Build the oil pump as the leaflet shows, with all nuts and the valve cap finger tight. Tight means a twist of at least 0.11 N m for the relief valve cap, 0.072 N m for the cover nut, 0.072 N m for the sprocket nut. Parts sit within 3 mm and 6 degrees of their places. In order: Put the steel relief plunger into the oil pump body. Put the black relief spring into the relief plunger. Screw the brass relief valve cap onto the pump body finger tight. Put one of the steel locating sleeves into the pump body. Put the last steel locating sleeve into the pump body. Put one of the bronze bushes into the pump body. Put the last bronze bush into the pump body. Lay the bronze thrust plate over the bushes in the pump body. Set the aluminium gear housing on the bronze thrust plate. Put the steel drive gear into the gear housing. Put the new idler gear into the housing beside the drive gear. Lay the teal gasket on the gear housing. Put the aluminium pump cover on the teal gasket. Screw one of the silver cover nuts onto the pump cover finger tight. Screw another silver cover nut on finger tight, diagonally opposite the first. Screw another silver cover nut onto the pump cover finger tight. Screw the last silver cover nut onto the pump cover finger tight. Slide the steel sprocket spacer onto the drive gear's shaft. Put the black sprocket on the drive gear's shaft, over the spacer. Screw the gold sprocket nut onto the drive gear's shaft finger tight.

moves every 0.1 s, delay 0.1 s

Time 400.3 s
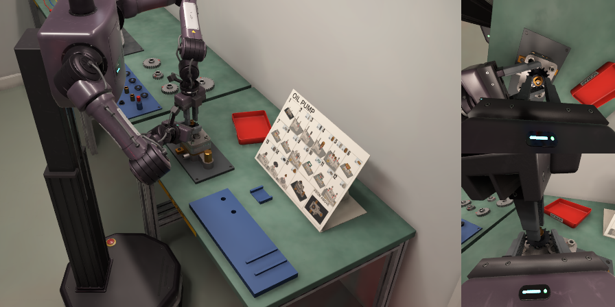C540 R462797641547537580586500450053e442738518 L461791639500600499559500581026e455695707

L499499500500492500500
hold
hold
hold
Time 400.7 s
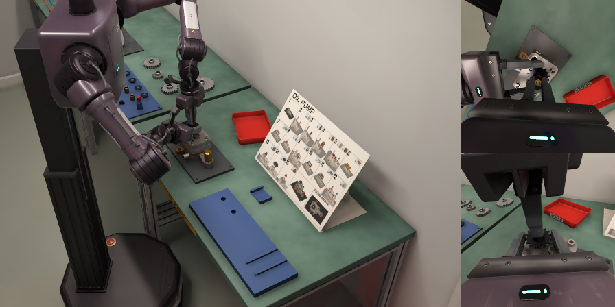C540 R462797641547537580586500450053e442738518 L461791639500600499553501585012e455694707

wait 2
L499500500500525500500
L499500500500550500500
L499500500500558499500e504490496
L499500500500558499500
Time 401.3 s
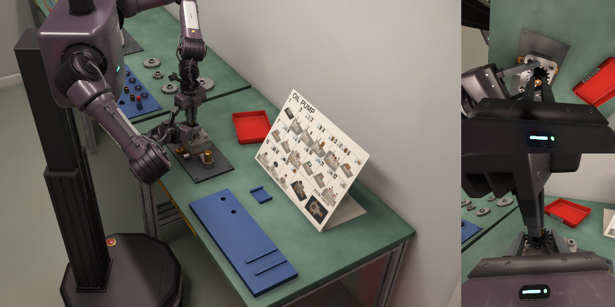C540 R462797641547537580586500450053e442739518 L461791639500600499587501550012e456692706

L499500500501558500500
L499500500500559500500e504490494
L499500500500558499500
L498500500500558499500
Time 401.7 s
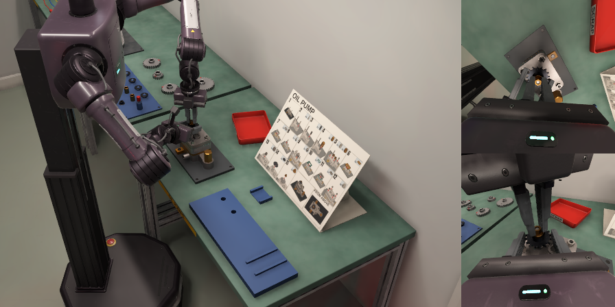C540 R462797641547537580586500450053e442739518 L461791639499600500596501473012e457689705

L498500500500559499500e503490494
L499500500500558500500
L499500500500558500500
L498500501500559500500e503487492
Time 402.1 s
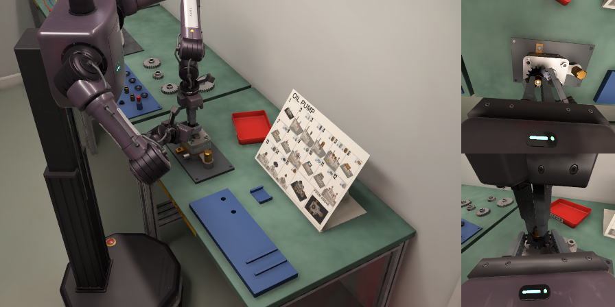C540 R462797641547537580586500450053e442738518 L461791639500600500529500404012e458683702

L498500501500558500500e501494498
L498500501500558500500
L498500501500558500500e501498498
L498500501500558500500e500505500
